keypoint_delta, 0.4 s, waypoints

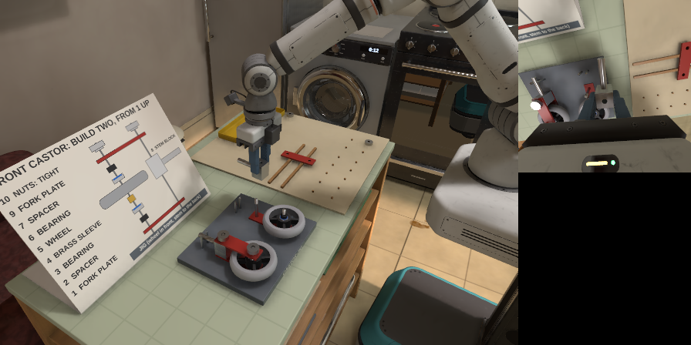R -1 516 738, 0 100 1, 60 -1 80, 29. Camera 1453, 0 59 81, 100 1 0

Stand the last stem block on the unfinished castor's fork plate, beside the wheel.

R490516448508499506489500493
